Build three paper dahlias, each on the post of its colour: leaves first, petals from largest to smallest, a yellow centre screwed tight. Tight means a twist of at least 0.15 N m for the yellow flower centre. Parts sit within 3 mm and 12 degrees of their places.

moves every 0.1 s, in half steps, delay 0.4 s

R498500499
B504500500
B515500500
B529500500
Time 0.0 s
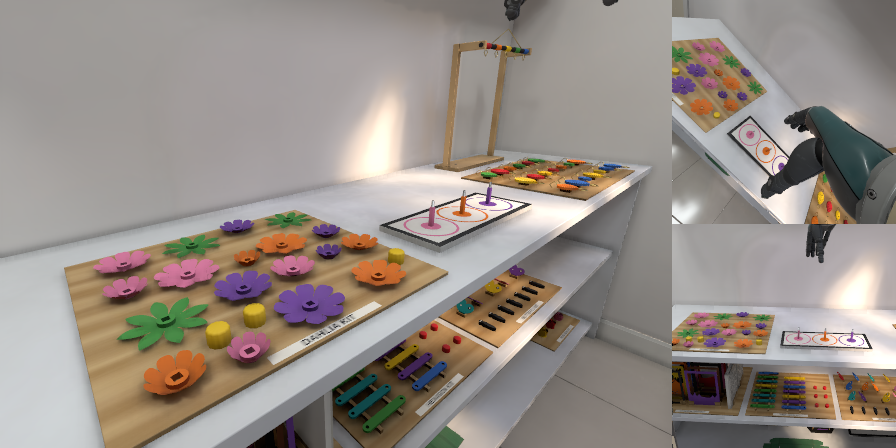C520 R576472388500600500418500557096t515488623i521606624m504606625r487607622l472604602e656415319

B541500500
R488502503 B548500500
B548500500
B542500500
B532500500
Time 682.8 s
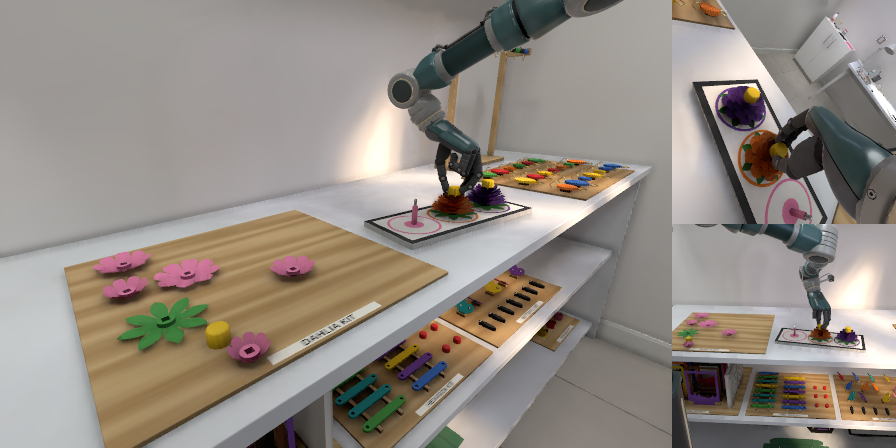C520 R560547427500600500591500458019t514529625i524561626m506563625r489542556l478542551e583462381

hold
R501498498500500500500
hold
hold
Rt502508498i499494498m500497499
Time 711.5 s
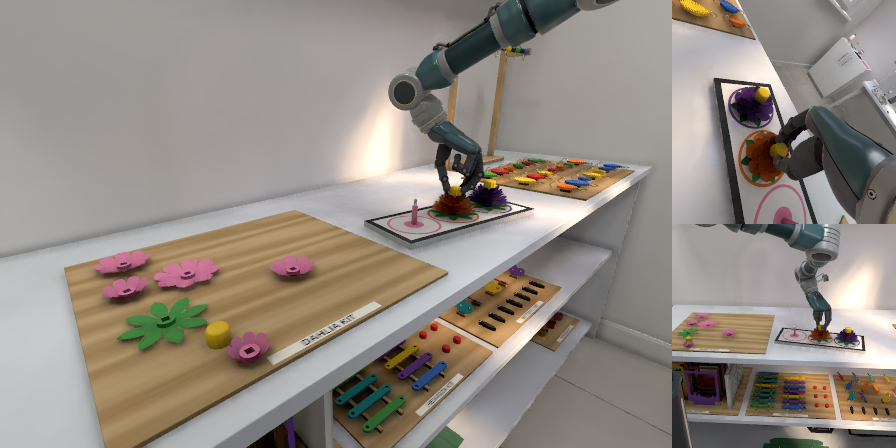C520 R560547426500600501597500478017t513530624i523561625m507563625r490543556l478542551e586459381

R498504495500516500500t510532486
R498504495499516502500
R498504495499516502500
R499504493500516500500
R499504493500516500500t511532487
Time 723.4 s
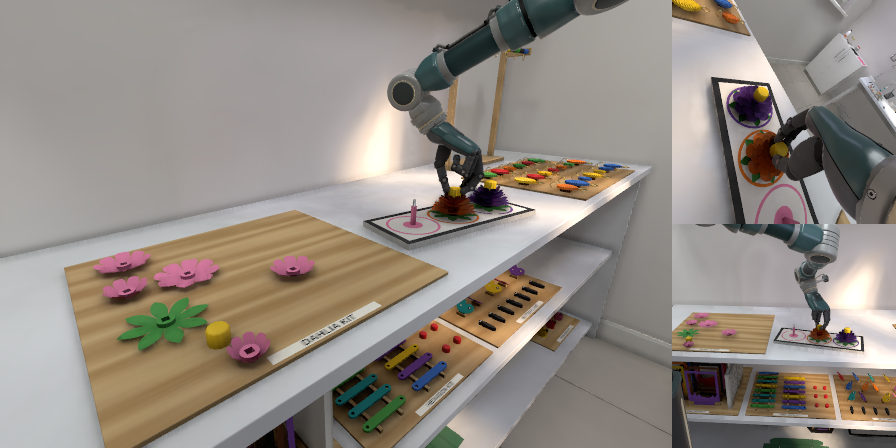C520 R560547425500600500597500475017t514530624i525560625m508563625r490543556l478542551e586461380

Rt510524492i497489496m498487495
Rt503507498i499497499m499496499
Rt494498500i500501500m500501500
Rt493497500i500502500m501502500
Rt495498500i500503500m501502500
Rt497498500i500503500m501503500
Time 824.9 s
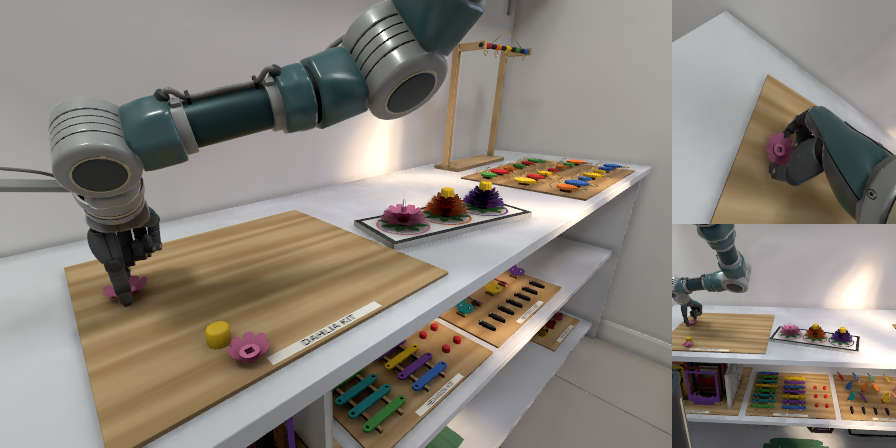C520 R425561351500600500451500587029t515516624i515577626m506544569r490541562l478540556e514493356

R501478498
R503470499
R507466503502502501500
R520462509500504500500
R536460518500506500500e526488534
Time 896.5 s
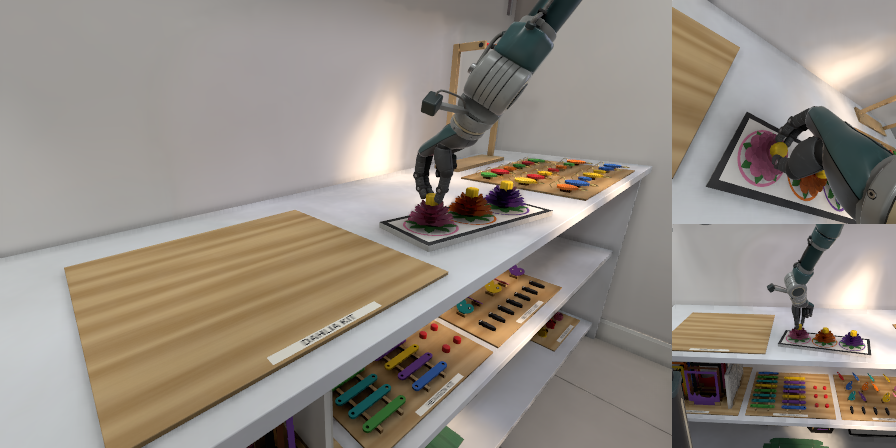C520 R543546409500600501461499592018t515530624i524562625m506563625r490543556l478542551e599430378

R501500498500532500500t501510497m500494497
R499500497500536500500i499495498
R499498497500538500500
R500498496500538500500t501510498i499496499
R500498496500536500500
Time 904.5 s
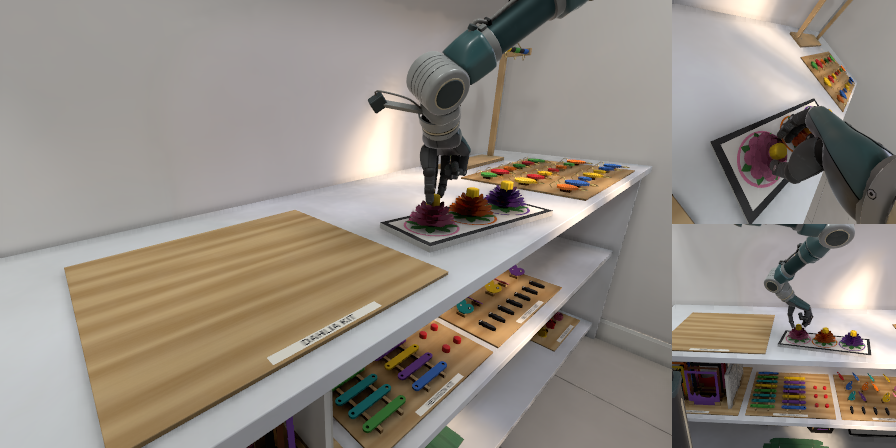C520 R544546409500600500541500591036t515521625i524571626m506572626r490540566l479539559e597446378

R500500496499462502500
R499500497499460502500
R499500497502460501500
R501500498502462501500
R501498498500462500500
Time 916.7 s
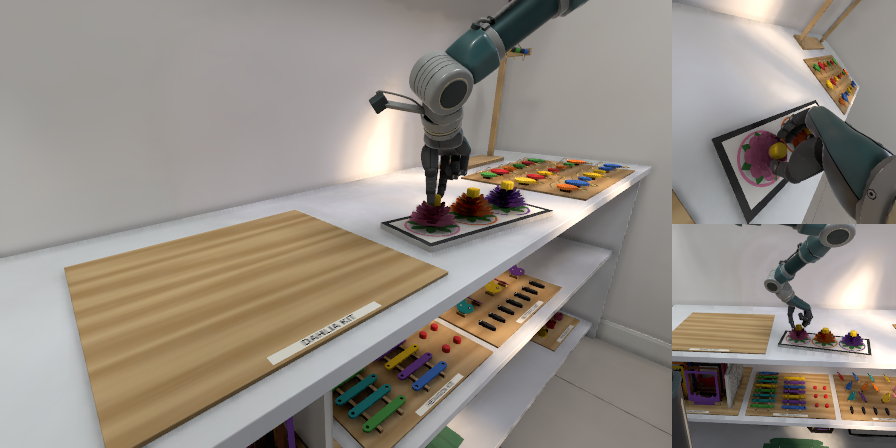C520 R544546409501600500540500592035t515522624i523572626m506572625r490540566l479539560e597446378

R501500498500462500500
R501500498500462500500
R501498498500460500500
R500498496500460500500
R500500496501464503500
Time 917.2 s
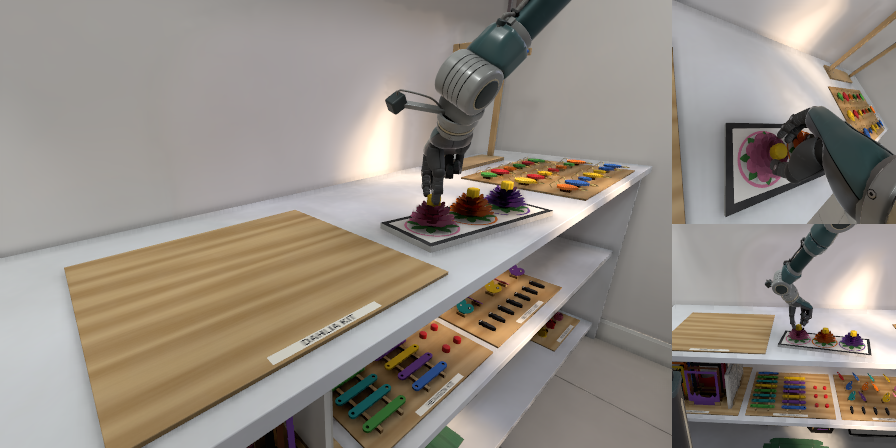C520 R544546409500600500501500600035t515522624i523572626m506572625r490540566l479539560e598435379

R499500497501472503500
R501500498500482500500
hold
R499498497500498500500
hold
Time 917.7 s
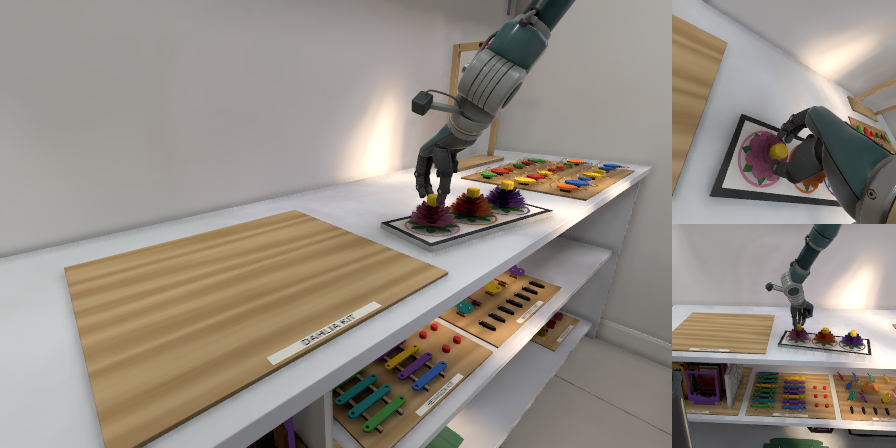C520 R544546409500600500469500595035t515522624i523572626m506572625r490540566l479539560e597430379

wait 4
R500500500
hold
hold
R499498497
hold
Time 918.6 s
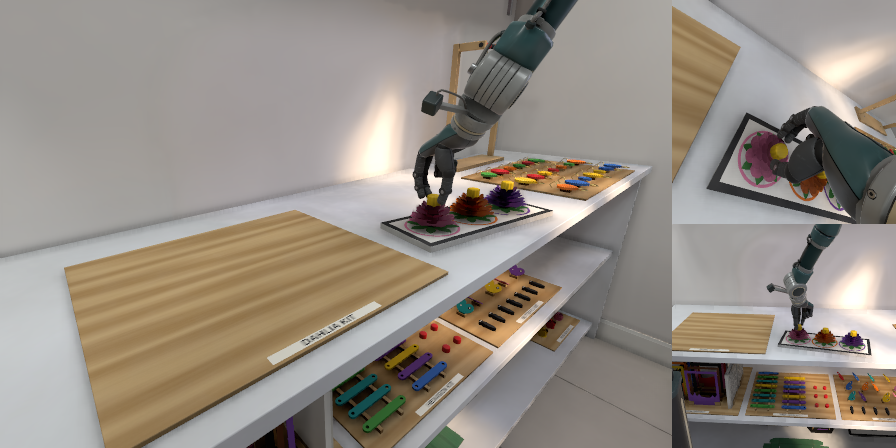C520 R544547409500600500461500592035t515522624i523572626m506572625r490540566l479539560e597429379

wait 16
R502498496t500503500i500495500m500497500
R503500497t500505500i500493500m500495500
R503500497t500505500m500495500
Rt500505500i500493499m500495500
Rt500505500i500493500m500495500
Rt499500500m500495500
Rt500499500i500500499m500495500
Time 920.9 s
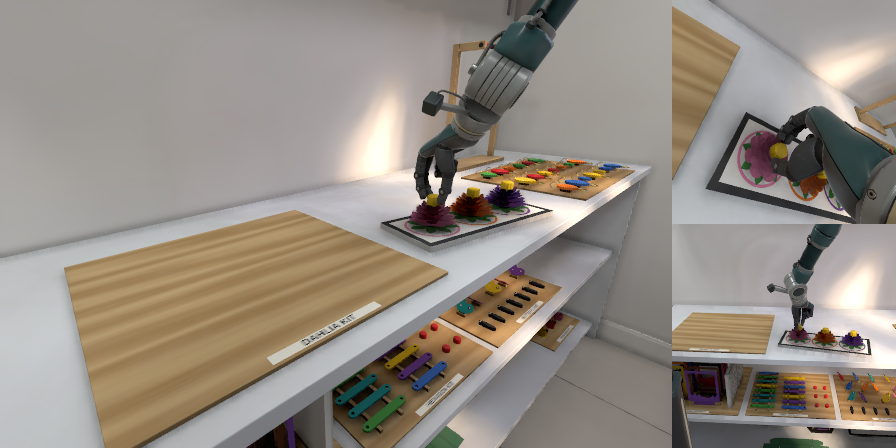C520 R544547409500600500461500592026t515526625i523566626m506567625r490540566l479539560e597429379

Rt500505499i500496499m500499500
Rt501511498i500495499m500498499r500500498l500500498
Rt501510498i500495499m500499499r500500497l501500497
hold
Ri499495498m500498498r500500497l501500497
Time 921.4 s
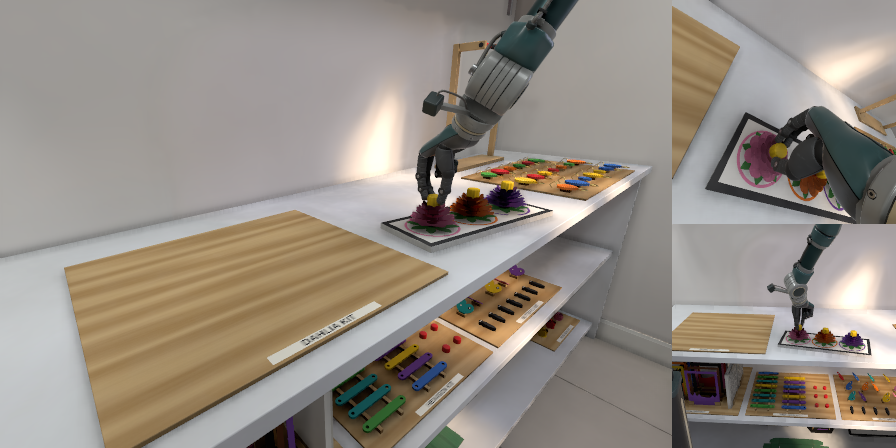C520 R544547409500600500461500592021t515526625i524562626m506562626r490540566l479539560e597428379

Rr500500497
Rm500497499l500500498
Rr500501497l500501498
R499498497500504500500
R499498497500510500500l500501498
R499498497500522500500t501509498r500501498
R500498500500532500500l500501499
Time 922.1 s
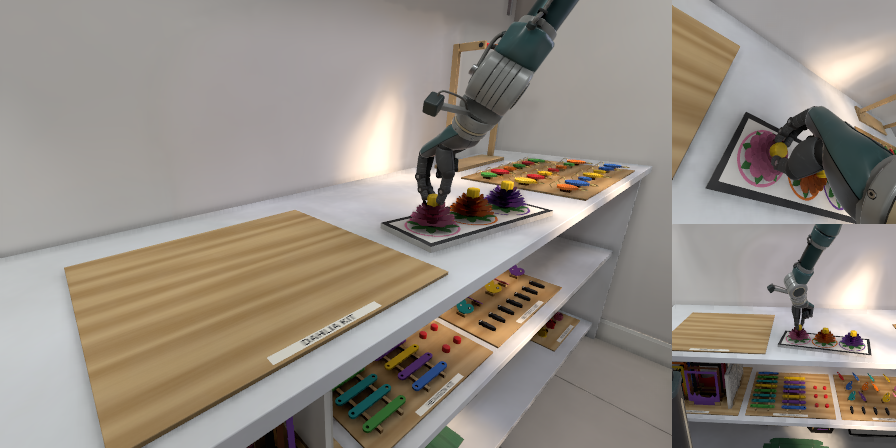C520 R544547409500600500461500592020t515528625i524562626m507563625r490540561l479539555e597429379

R500498500502536501500r500501499l500501499
R501498498502536501500r500501499
R501498498500538500500
R501498498500538500500
R501498498501536498500
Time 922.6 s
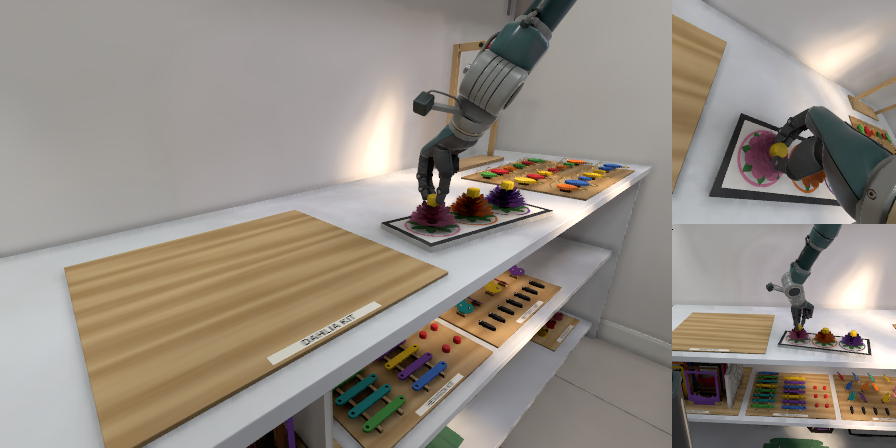C520 R544547409500600500479500598019t514528625i524562626m507563625r490541558l479541552e598432379

R499498497501536498500
R500498496500538500500
R502498496500538500500t503509498
R501498498500536500500
R499498497500536500500
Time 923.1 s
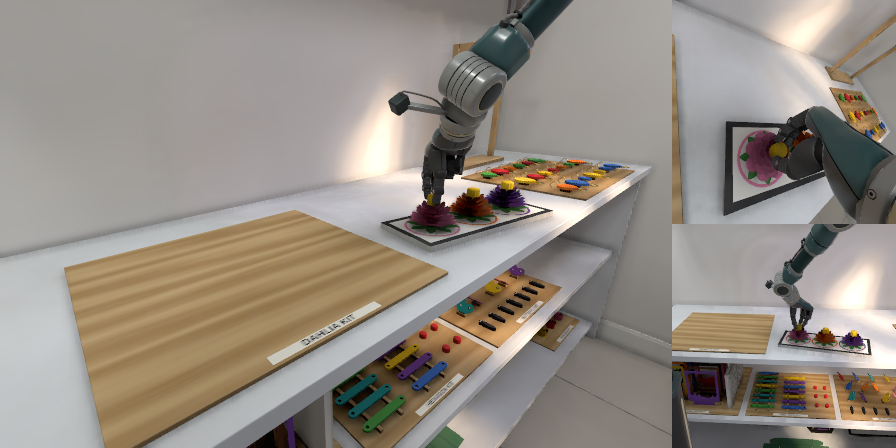C520 R544547409500600500513500599019t514528625i525561626m507563625r490542557l478542552e598439378

R499498497500538500500
R499498497500538500500
R501498498500536500500t503510497i498494498m499496498
R501498498500536500500r500501499l500500499
R501498498501536498500
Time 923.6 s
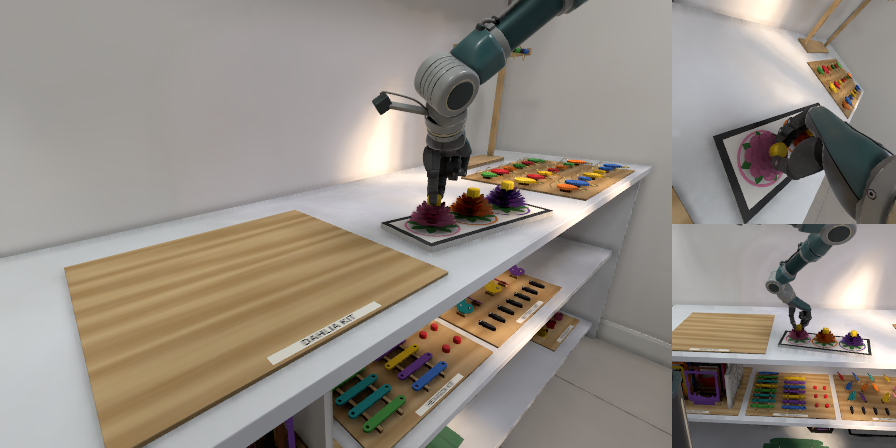C520 R544547409500600500546500589019t515528625i525562626m507563625r490542557l478542552e597448378

R499498497501538498500t503510498
R501498498500538500500
R501498498500536500500
R501498498500536500500
R499498497500538500500e484520502
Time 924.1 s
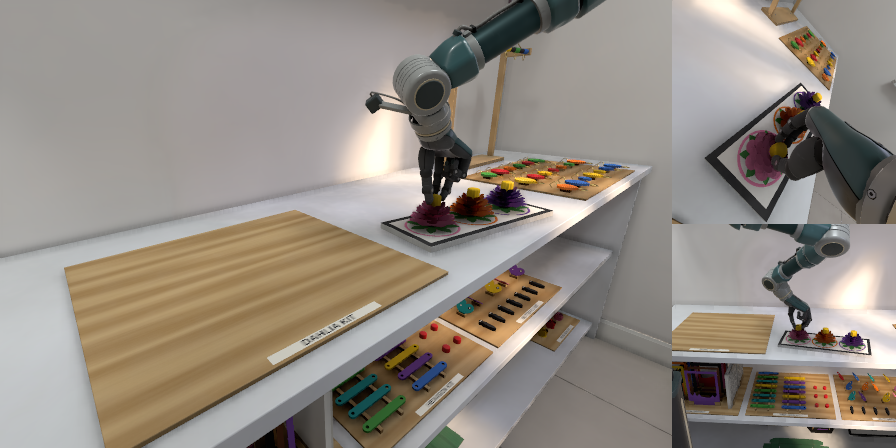C520 R544547409500600500571500571019t515528624i524562626m506563625r490543557l478542551e595455377

R501498498500538500500
R501498498500536500500
R502498496500536500500
R502498496500536500500
R502498496500538500500
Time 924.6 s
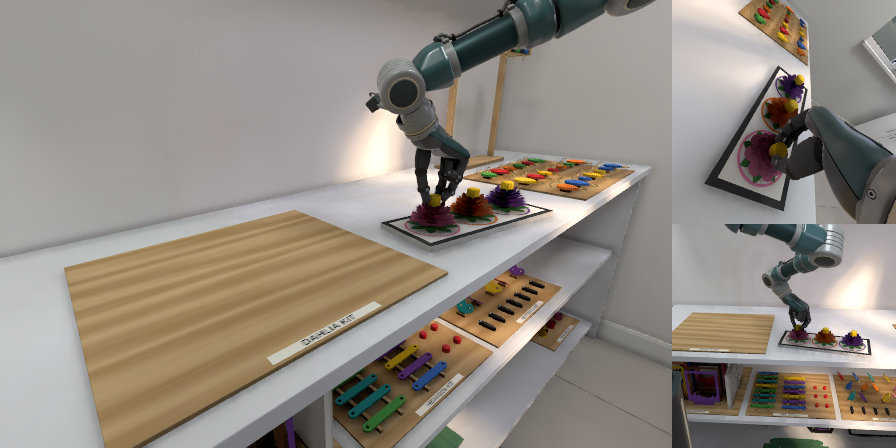C520 R544547409500600500591500542019t516528625i524562626m506563625r490543556l478542551e592462377

R501498498501538498500
R501498498501536498500t501510497
R501498498500536500500
R501498498500536500500
R499498497500536500500
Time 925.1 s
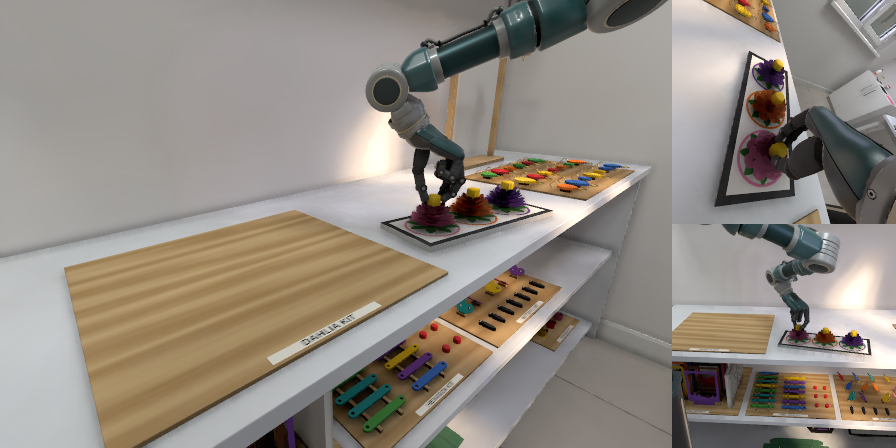C520 R544547409500600500600500509019t516528625i524562626m506562625r490543556l478542551e588468376

R500498496500528500500
R502498496500518500500
hold
hold
R501498498502500501500
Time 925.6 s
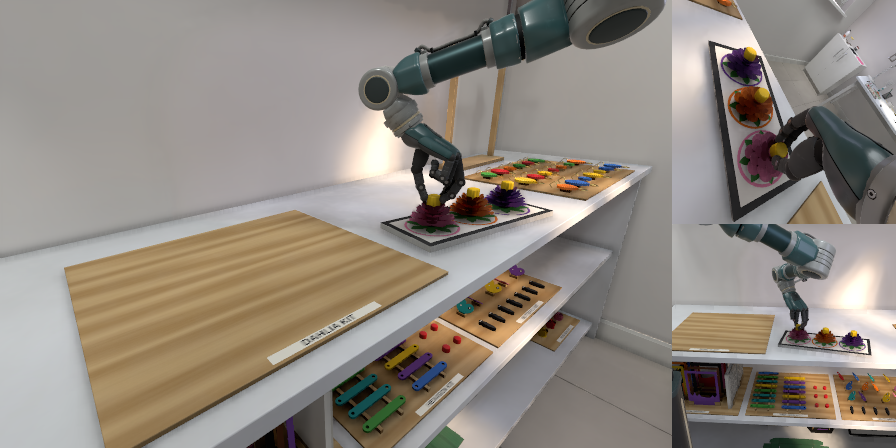C520 R544547409501600500596499473019t515528624i524562626m506563625r490543556l478542551e585473375

hold
Rt501505499i499496499m500498499
Rt500501500i500499500m500499500
Rt500499500i500501500m500501500
Rt500499500i500502500m500502500
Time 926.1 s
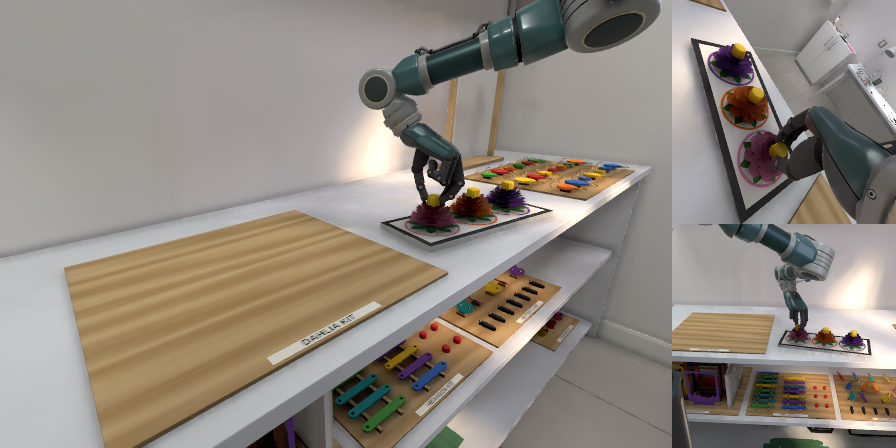C520 R544547409500600500595500468019t515528624i524562626m506563625r490543556l478542551e584473375

Rt500498500i500503500m500503500
Rt501497500i500503500m500503500
Rt500494500i500508500m500506500r500498502l500499502
R500498496t500496500m500506500r500499504l501497503
Rr500499503l501498505
Rr500499507l500499503
Rm501501500r500499505l500500502
Rr500499505l500500502
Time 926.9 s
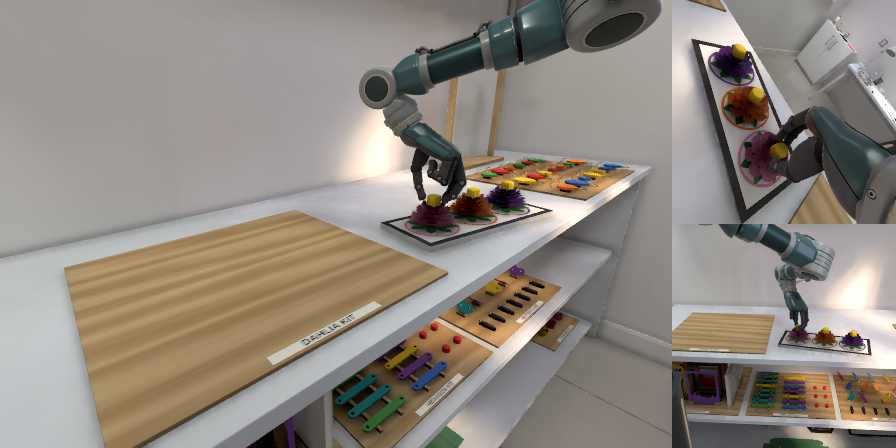C520 R544547409500600500595500468031t515522625i524569626m506568625r490542557l478541552e584473375

R501500498500498500500
R501498498500494500500
R500498496500484500500l500500502
R500496496500472500500
R500496496500464500500
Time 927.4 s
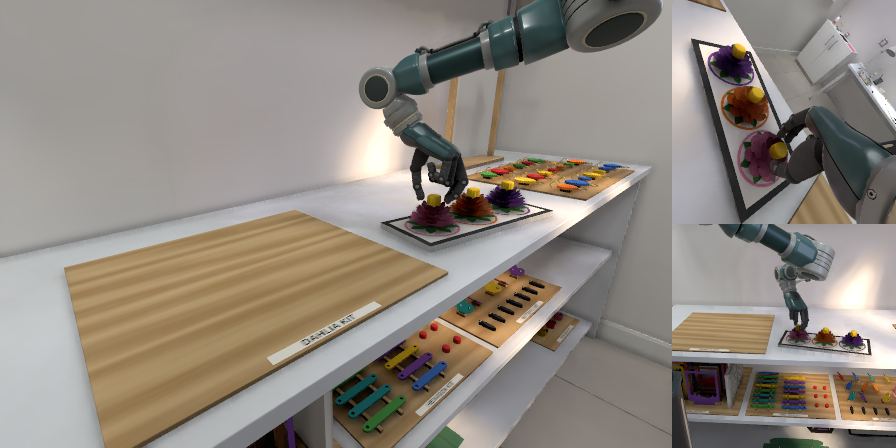C520 R544547409500600500595500468036t515521624i524572626m507572625r490540565l478539557e585473375

R501496498500460500500
R501498498500460500500
R501498498500460500500
R501498498500460500500
R499498497500462500500
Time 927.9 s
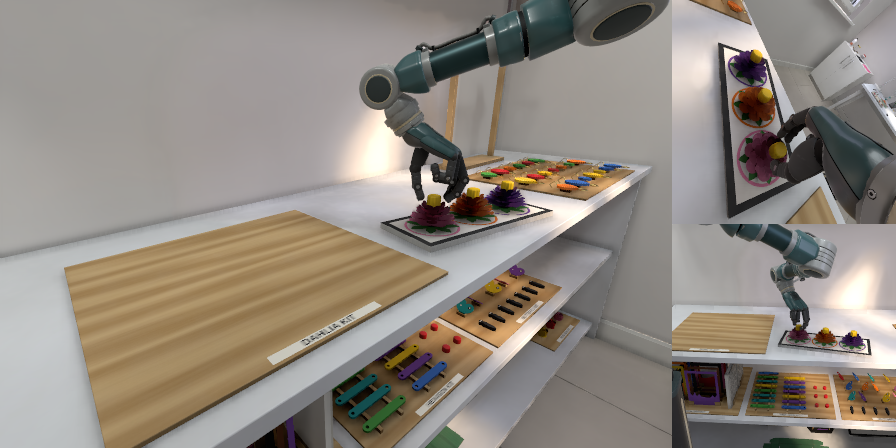C520 R544546409500600500599500490036t515521624i524572626m507572625r490540566l478539559e586471376

R499498497502462501500
R499500497502460501500
R501498498500460500500
R501498498500462500500
R499498497500462500500
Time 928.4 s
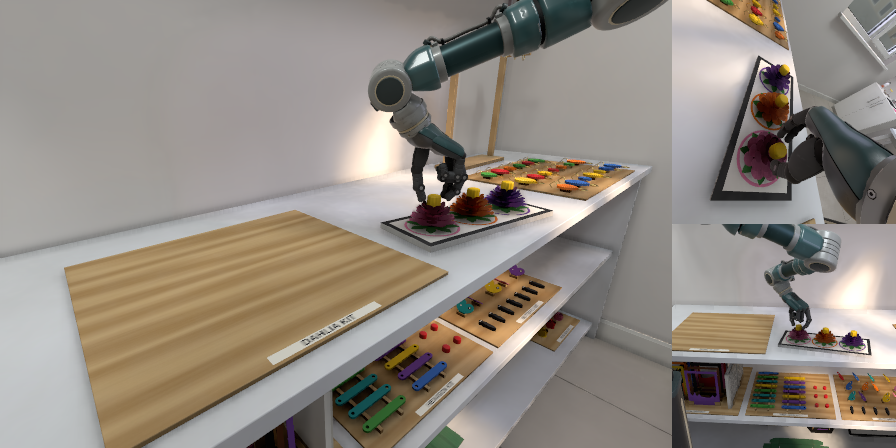C520 R544546409500600500595500530036t515521624i524572626m507572625r490540566l478539559e590465376

R500498496500460500500
R500498496500460500500
R501498498502462501500
R501498498502462501500
R499500497499460502500
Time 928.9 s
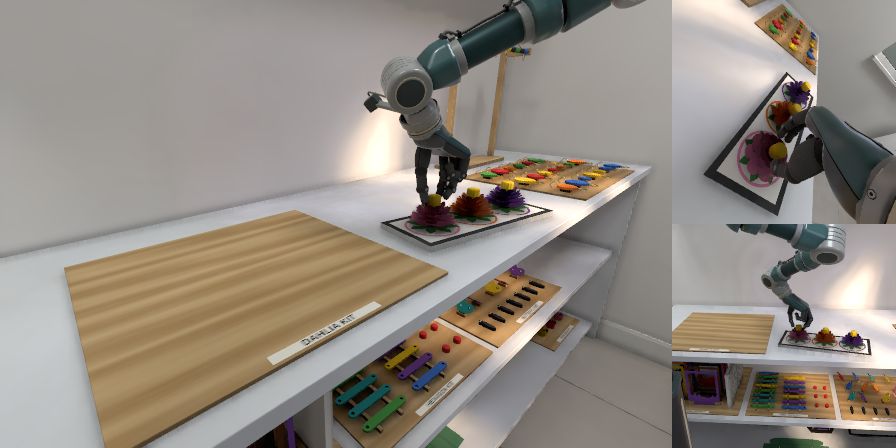C520 R544546409501600500581500559036t515521624i524572626m507572625r490540566l478539559e593460377

R499498497499460502500
R501498498500462500500
R502498496500462500500
R499498497500460500500
R499498497502460501500
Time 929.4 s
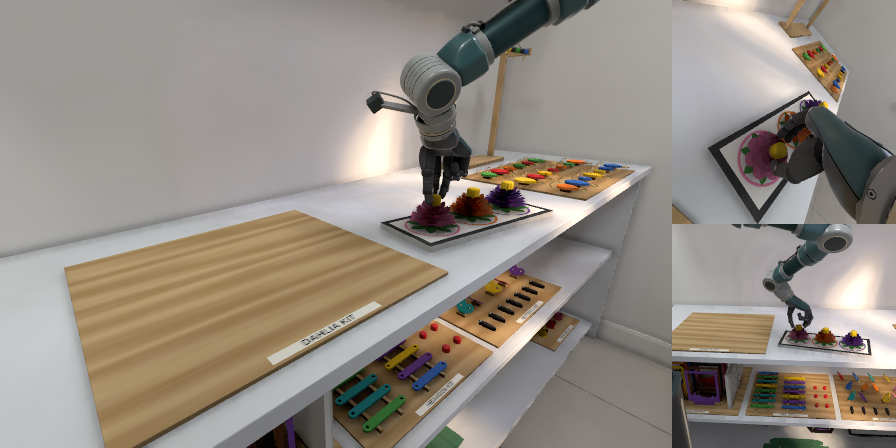C520 R544546409500600500550500586036t515521624i524572626m507572625r490540566l478539559e597449378

R499498497502462501500
R499498497500462500500
R500498496500460500500
R499498497500460500500
R501500498499462502500
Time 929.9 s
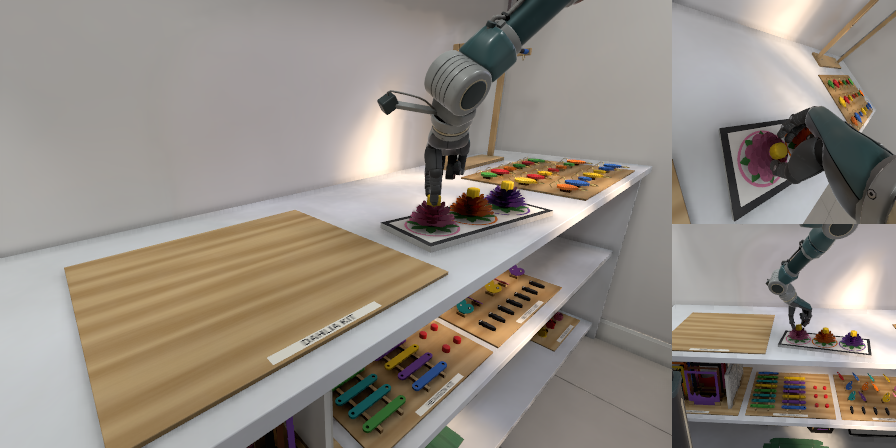C520 R544546409500600501520499598036t515521624i524572626m507572625r490540566l478539559e598441378

R501500498499462502500
R499500497500460500500
R499500497500466500500
R499500497500476500500
R501498498502486501500
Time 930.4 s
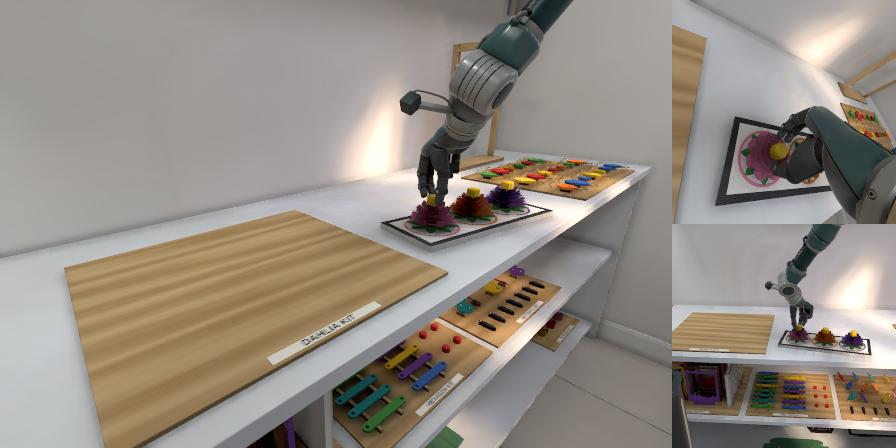C520 R544546409500600500480500598036t515521624i524572626m507572625r490540566l478539559e598431379

hold
hold
hold
R499500497t500506500i500494500m500495500
R501500498
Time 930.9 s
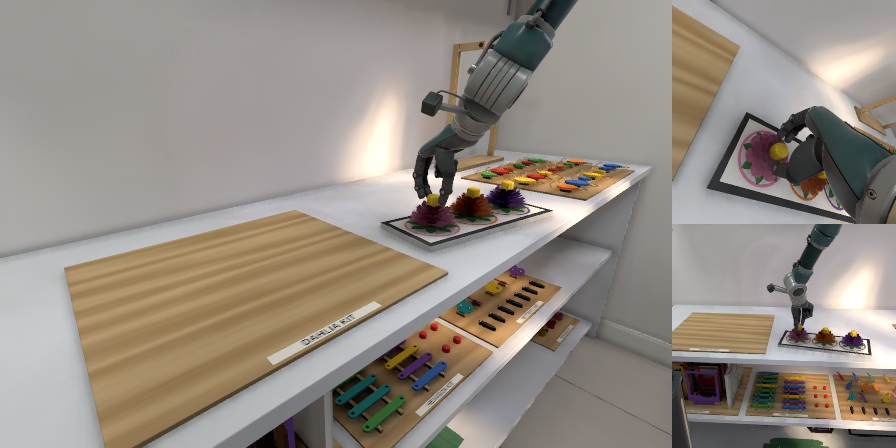C520 R544547409500600500461500592036t515521624i524572626m507572625r490540566l478539559e597429379

Ri500493500
Rt500505500i500493500m500495500
Rt500505500i500493500
Rt500500499i500493499m500495500
Rt500499499i500498499m500495500
Rt500506499i499496499m500499500
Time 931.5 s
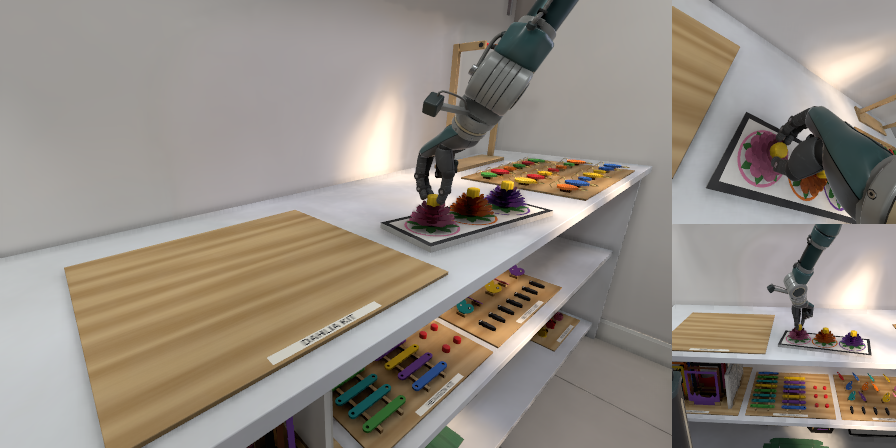C520 R544547409500600500461499592024t515527625i524564626m507567625r490540566l478539559e597429379

Rt501513498i499495499m499499499r500500497l501500498
Rt501512498
Rt501509498i499496499l501501497
Ri499495498m500498499r500500497
Rl500500498
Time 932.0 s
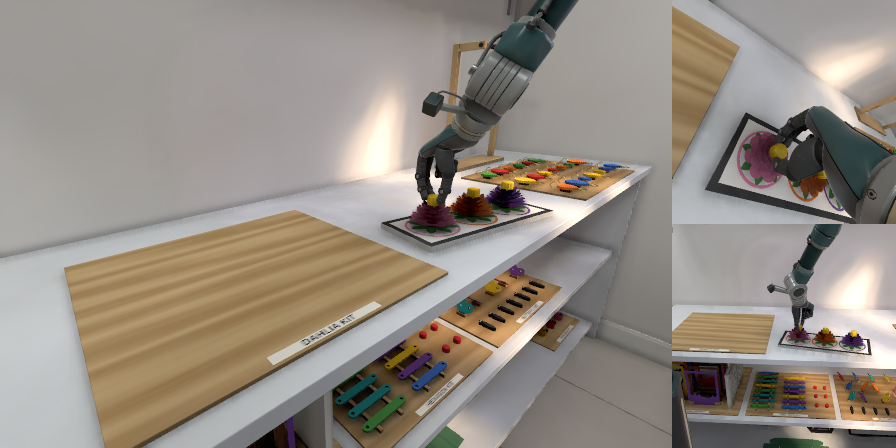C520 R544547409500600500461499592021t515526625i524561626m507563626r490540566l478539559e597429379

Rr500500497l500500498
Rl500500498
R499500497500506500500r499501498l500501498
R499500497500512500500t501509498m500498499
R501498498500522500500r500501498l500501499
R501498498500532500500m500497499r500501498l500501499
R500500500500536500500
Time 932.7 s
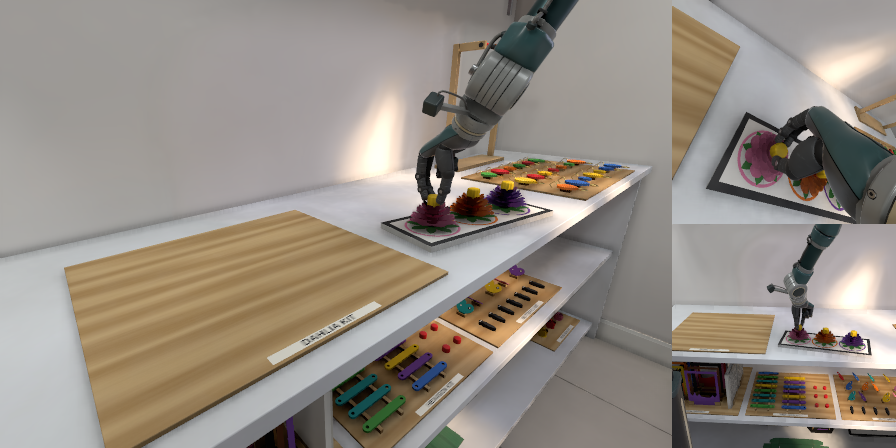C520 R544547409500600500463500593019t515528625i524561626m506563625r490540560l479540554e597429379

R501500498500536500500i499494498r500501499
R501498498500538500500
R501500498500538500500t502509498r500501499l500500499
R501500498501536498500t503510498
R502500496501536498500
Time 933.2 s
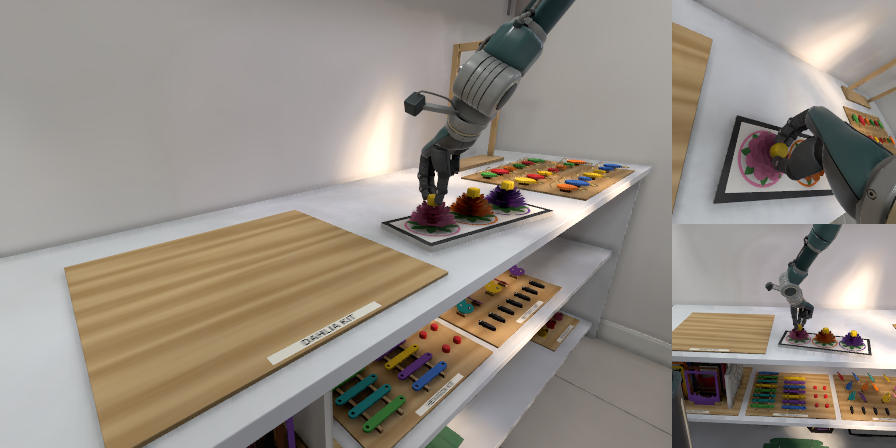C520 R544547409500600500486500599019t514528624i524561626m506563625r490542557l478541552e598432379

R500498496500538500500
R501498498500538500500
R501500498500536500500
R501500498500536500500
R501500498500538500500
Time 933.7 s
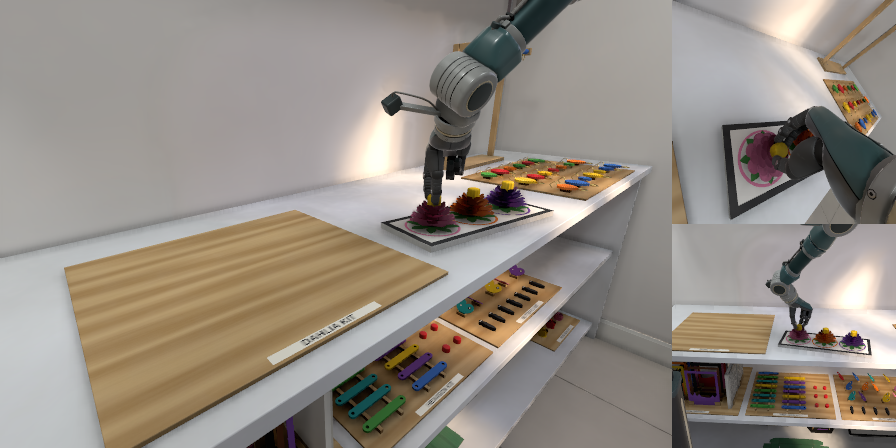C520 R544547409500600500524500597019t514529625i525561626m506564625r490543556l478541551e598441378

R499498497501538498500
R499498497501536498500
R501500498500536500500
R502500496500536500500
R502498496500538500500
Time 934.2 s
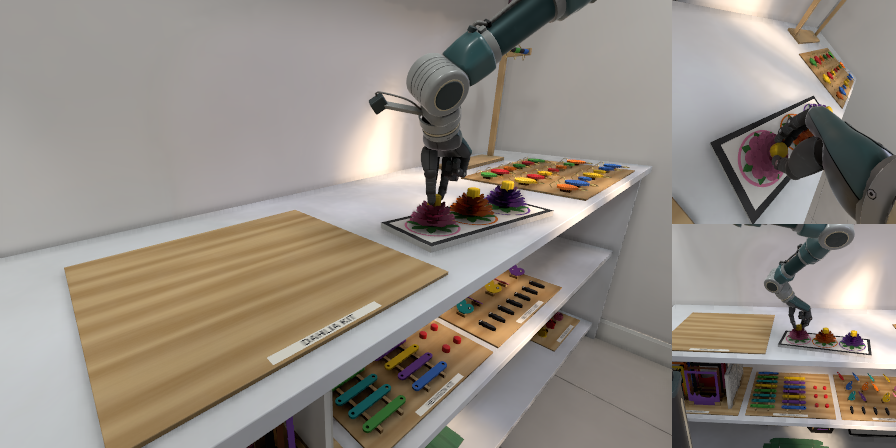C520 R544547409500600500556500583019t515529625i525561626m506564625r490543556l478541551e597451377

R499498497500538500500e485524500
R501498498500536500500
R501498498501536498500
R499498497501538498500
R501498498502538501500
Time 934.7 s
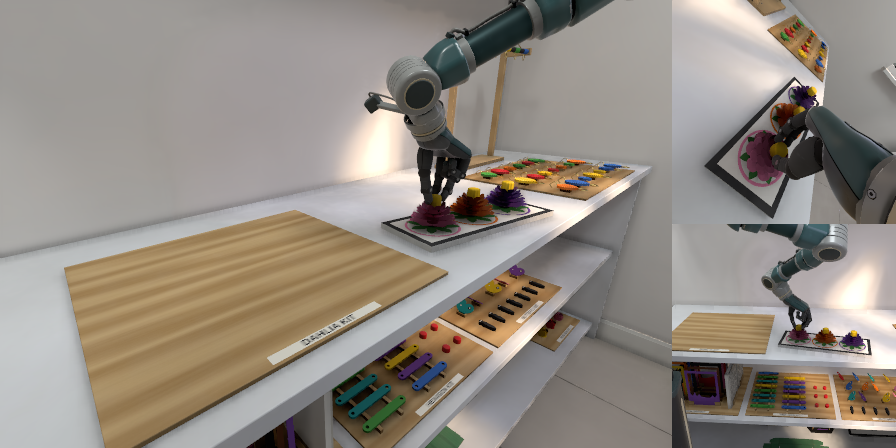C520 R544547409500600500580500559019t515529625i525561626m506564625r490543556l478541551e594458377

R501500498502536501500
R501498498500536500500
R499498497500536500500
R499500497500538500500
R499500497500538500500
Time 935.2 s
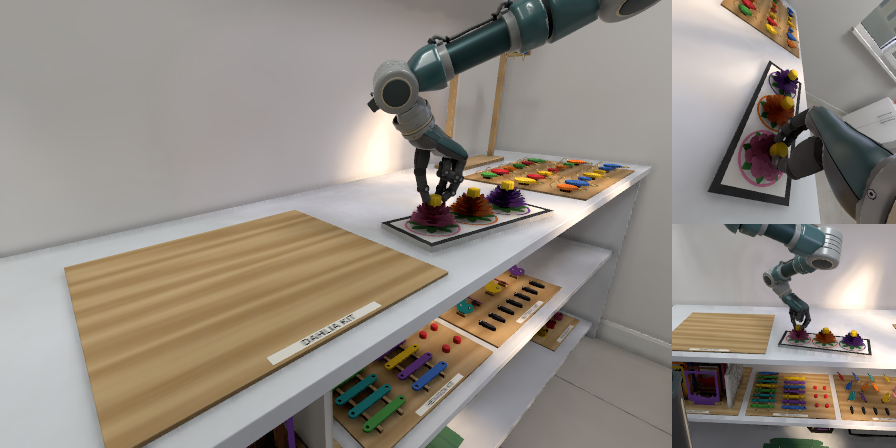C520 R544547409500600500595500532019t514529625i525561626m506564625r490543556l478541551e591464376

R499500497500536500500
R499498497500536500500
R499498497500536500500
R499500497500536500500
R502498496500528500500
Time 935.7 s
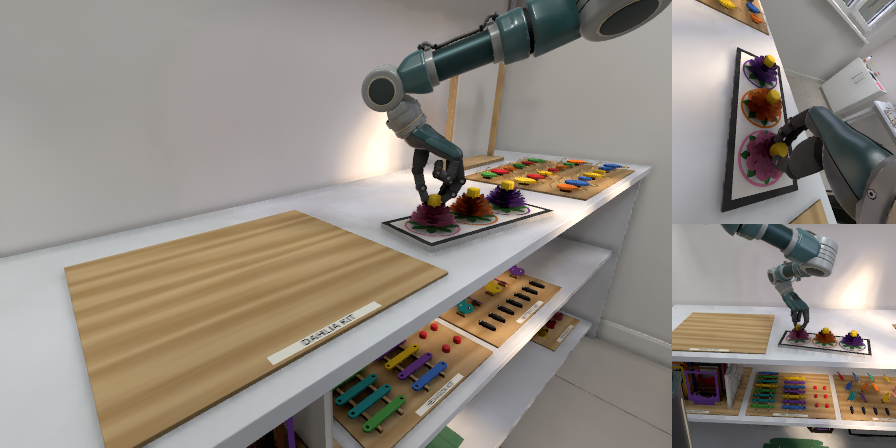C520 R544547409500600500600500498019t514529625i525561626m506564625r490543556l478541551e587470376

R502498496500516500500
hold
R502498496500502500500
hold
hold
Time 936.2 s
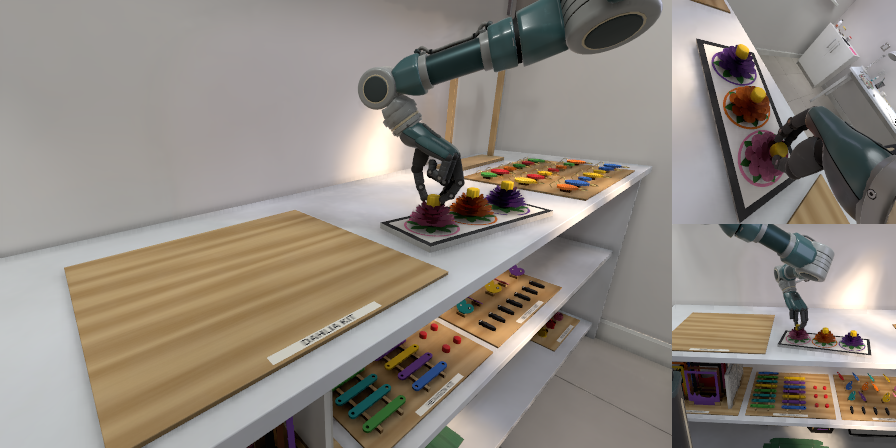C520 R544547409500600499595500468019t515529625i525561626m506564625r490543556l478541551e584474375

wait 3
R503498497
hold
R502498496
hold
Rt503507498i498495499
Rt501502500i499498500m500499500
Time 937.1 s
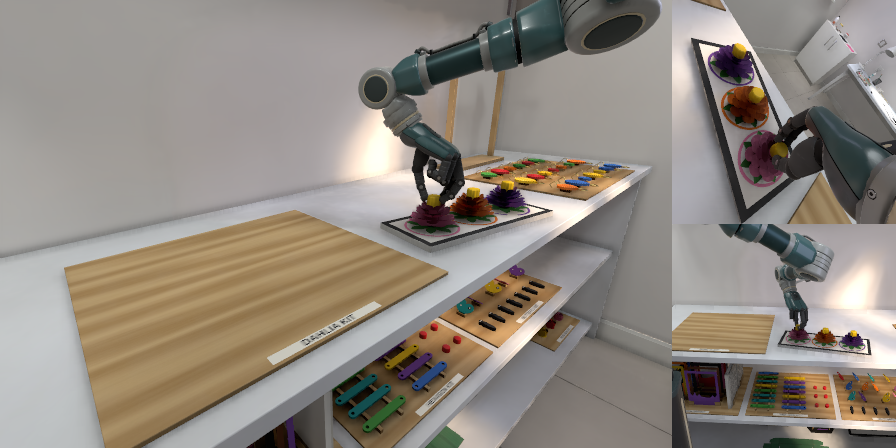C520 R544547409500600499595499468019t515529625i525561626m506564625r490543556l478541551e584474375

Rt500499500i500501500m500501500
Rt500499500i501501500m500502500
Rt500499500i500502500m500503500
Rt500498500i500503500m500503500
Rt500495500i500507500m500506500r500499501l500499501
Rt500494499i500508499m500506500r500499504l500499504
Rt500496499m500504500r500499504l500499503
Ri499503500l501499506
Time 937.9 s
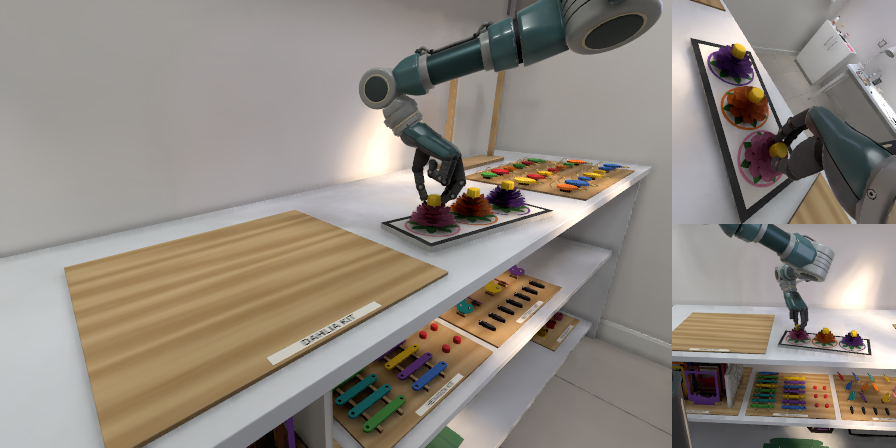C520 R544547409500600499595499467024t515526625i525564626m506566625r490543556l478541551e584474375

Ri499501500r500498504
hold
Rr500498503
R502500496502494501500r500500502l500500501
R502498496502488501500
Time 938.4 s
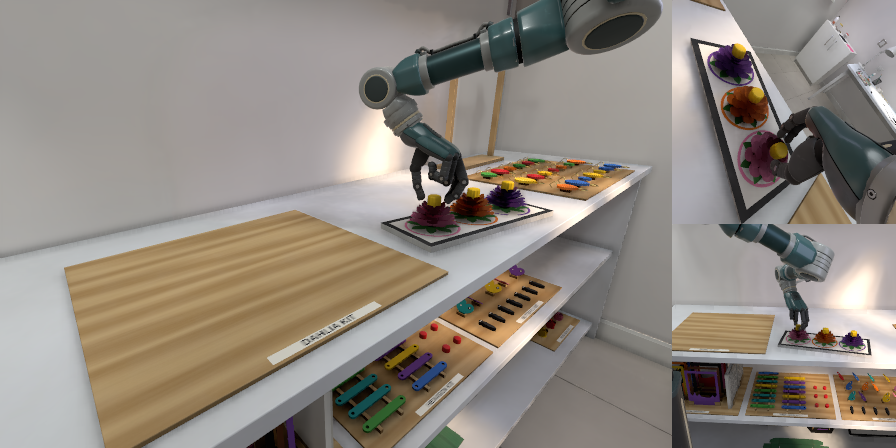C520 R544547409500600499595499467036t515521624i524572626m506572625r490541561l478540557e584474375

R501496498500476500500r500501501e506486507
R501496498500466500500r500501501
R499498497500462500500
R502498496500460500500
R499498497500460500500
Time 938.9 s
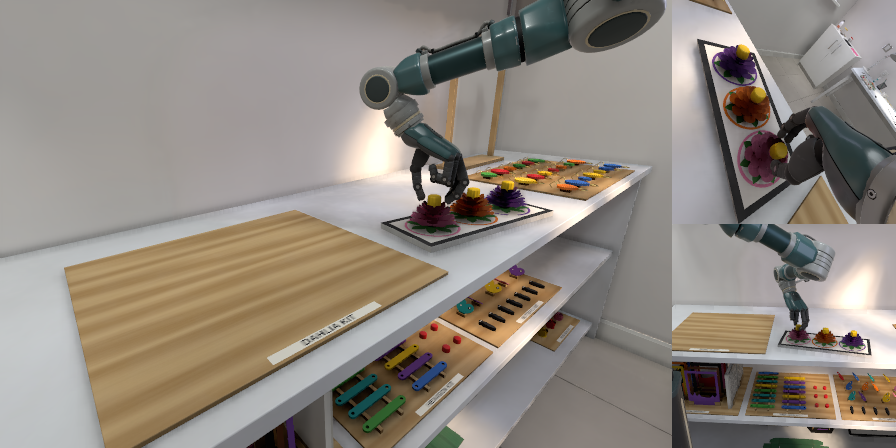C520 R545547409500600500597500477036t515521624i524572625m506572625r490540565l478540559e585472375

R501498498500462500500
R501498498500462500500
R501498498502460501500
R499498497502460501500
R499498497500460500500
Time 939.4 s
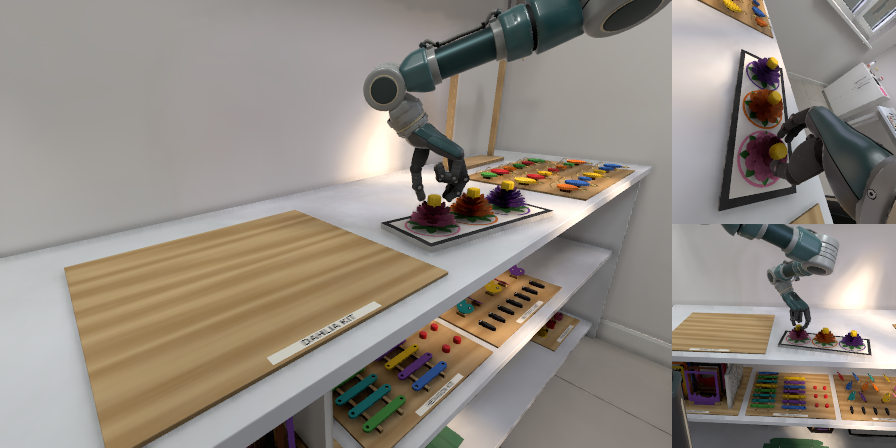C520 R544546409500600500600500509036t515521624i524572625m506572625r490540566l478540559e588468376

R499498497500462500500
R499498497500462500500
R499498497500460500500
R501498498500460500500
R502500496502462501500
